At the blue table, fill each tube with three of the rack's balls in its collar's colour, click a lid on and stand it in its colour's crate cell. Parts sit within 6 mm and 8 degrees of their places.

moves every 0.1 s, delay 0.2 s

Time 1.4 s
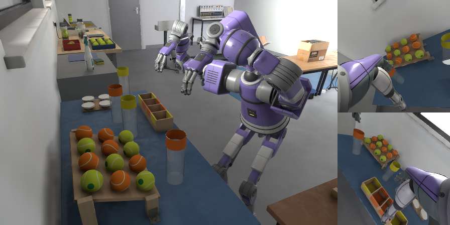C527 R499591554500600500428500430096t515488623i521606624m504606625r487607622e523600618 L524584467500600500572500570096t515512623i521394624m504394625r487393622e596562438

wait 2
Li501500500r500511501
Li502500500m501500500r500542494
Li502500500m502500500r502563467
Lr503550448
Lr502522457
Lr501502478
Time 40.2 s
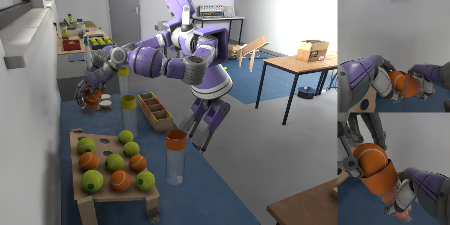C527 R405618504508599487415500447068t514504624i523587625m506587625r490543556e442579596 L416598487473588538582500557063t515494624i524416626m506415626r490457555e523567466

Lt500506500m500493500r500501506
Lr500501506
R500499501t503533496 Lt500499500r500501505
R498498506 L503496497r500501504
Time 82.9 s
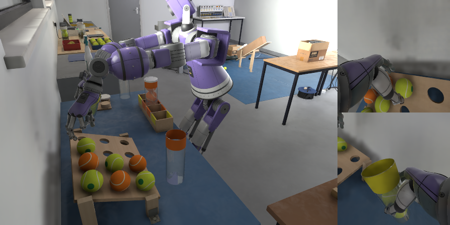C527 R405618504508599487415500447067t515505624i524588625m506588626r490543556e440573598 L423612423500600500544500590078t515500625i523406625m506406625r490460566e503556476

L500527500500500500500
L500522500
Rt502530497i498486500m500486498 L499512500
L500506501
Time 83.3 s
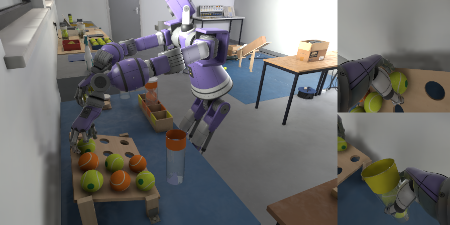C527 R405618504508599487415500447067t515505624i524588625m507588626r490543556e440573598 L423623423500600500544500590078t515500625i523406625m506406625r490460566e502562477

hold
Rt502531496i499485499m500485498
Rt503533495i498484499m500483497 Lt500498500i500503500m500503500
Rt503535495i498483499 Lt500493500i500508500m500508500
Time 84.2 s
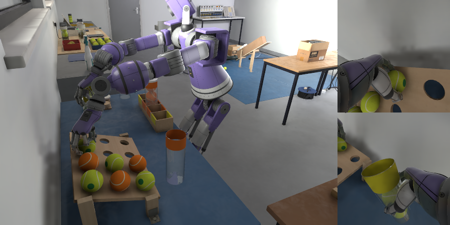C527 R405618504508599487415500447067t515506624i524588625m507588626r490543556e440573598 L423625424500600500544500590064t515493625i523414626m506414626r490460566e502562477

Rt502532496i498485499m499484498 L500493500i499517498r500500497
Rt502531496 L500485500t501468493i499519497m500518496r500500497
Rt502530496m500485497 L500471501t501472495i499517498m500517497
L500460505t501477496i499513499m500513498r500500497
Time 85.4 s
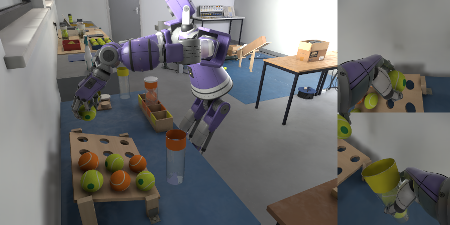C527 R405618504508599487415500447068t515505624i524588625m506588626r490543556e440573598 L422598449486598515563498577059t515491625i524417626m507417626r490458556e521549467

Rt501530497i499486500m500485498 L498484550510514510500m500511498r500499499
Rt501531496i499485499 L496485548509513510500t501478497i499511499m500511498
Rm500484497 L495496541508511507500t501480497
Rt501531496i498484499 L493503532505508505500t501483498i499509499m500509498
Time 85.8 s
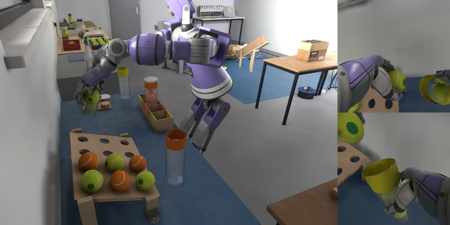C527 R405618504508599487415500447068t515506624i524588625m506588626r490543556e440573598 L421590471476592531578499562057t515489625i524417625m506417625r490457556e527549466

L491512525503504502500t501485499m500508499
Rt501530497i499485500m500485498 L491516521t501486499i499507500m500507499
L492517516t501487499
L494513510
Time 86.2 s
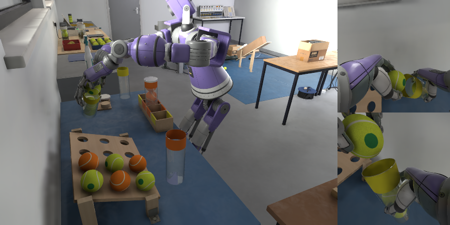C527 R405618504508599487415500447067t515505624i524588625m507588626r490543556e440573598 L417592484475588539584500555057t515490625i524418625m506418625r490457556e524551466

L497507505t501484498i500508499e497499501
Rt502533495i498484499m499484497 L499502501t500483498m500508499
Rt502535495i498483499m499483497 Lt500482498
Rt502535494 Lt501483499
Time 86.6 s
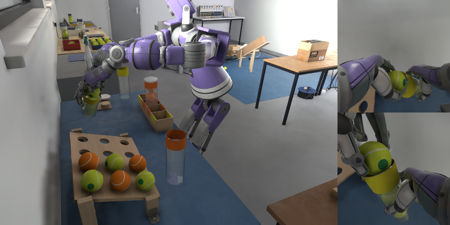C527 R405619504508599487415500447068t515505624i524588625m507588626r490543556e440573598 L415597488474588539584500555057t515490624i524418625m506417625r490457556e522552467

Lt501488499i499506500m500506499
Lt500496500i500502500m500502500
Rt502533495 Lt500501500i500499500m500499500
Rt502531496i499484499m500484497 Lt500501500i500499500m500499500
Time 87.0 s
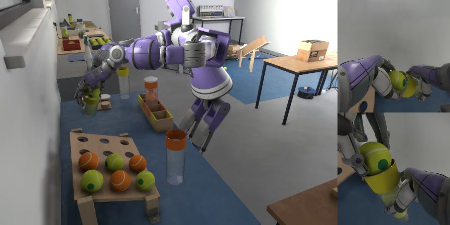C527 R405618504508599487415500447067t515506624i524588625m506588626r490543556e440573598 L415597488474588539584500555058t515490625i524417625m506417625r490457556e522551467

Rt502529497i499486500m500485498 Lt500501500i500498500m500498500
Rt502526497i499487499m500487498 Lt500501500i500498500m500498500
Lt500505500i500494500m500495500r500501502
Lt501509500i500492500m500492500r500501505
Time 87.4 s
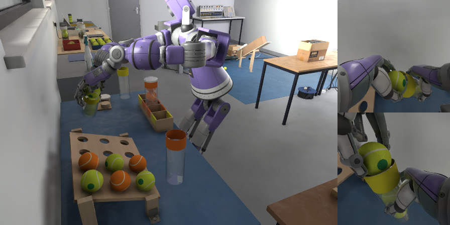C527 R405618504508599487415500447067t515506624i524588626m506588626r490543556e440573598 L415597488474588539584500555063t514493625i524415625m506415626r490457556e522551467

Lt501507500r500501505
Lt500503500r500501505
R500499501t501525498i499488500m500488498 L501499500r500501505
R498498506t500524498 L502495497r500501504
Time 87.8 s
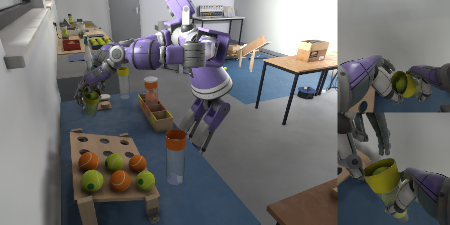C527 R405618504508599487415500447068t515505624i524588625m506588626r490543556e440573598 L415597488474588539584500555078t515500625i524407625m506407626r490458560e522551467

R495496514i499489500 L504491495r500501503
R490493526t501525498i499488500 L504489500498503500500
R487490538t501527498i499487500m500487499 L503491511496506499500t500503500i499496500m500497500
R484488546t501528497m500486498e488494543 L496503527494508498500t500507500i500493500m500493500
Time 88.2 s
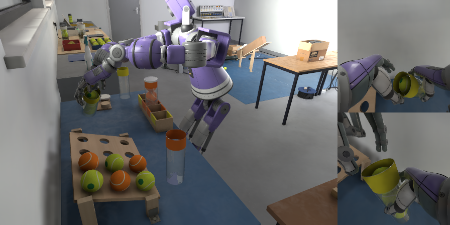C527 R403617508508599487415500447068t515505624i524588625m506588626r490543556e438573604 L416594487475589539584500554079t515500625i524407625m506406626r490459565e524551466

R482486551t502530497i499486500m500485498e490493547 L490515541493510498500i500494500
R481486552t502533495i498484499m500483497e493493547 L486522547493511498500
R481487551t502534495i498483499e496495545 L486523547493511498500
R481486551e499494543 L487522547493511499500
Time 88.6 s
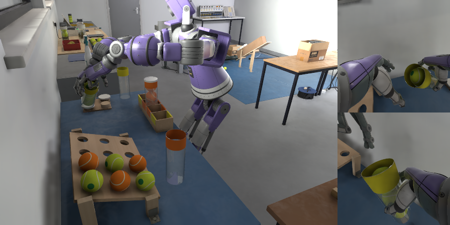C527 R396612528508599486415499447068t515506624i524588625m506588626r490543556e434571623 L414597499481592534590502543092t515507625i524400625m506400626r490460566e515550470

R482486551e502494542 L487522547492511499500
R481486552t502533495i499484499e504494540 L486522548492511499500
R482487552t502532495e505494537 L486523548493511498500
R482486551t502531496m500484498e507494535 L487522546493510498500
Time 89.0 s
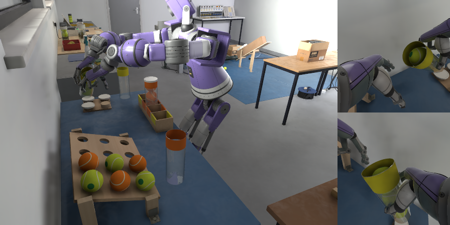C527 R388606550508599486415499447067t515506624i523588625m506588626r490543556e434569642 L409607519488596525596504527093t515507625i524400625m506400626r490460566e501551478

R482486550t502530496i498485499e508494532 L488522546492510499500
R482487551t502529497m500485498e509494530 L487521546492511499500
R481487552t502528497i499486500e510494528 L487523548493511498500
R480486553m500486498e510494525 L486522549493511499500
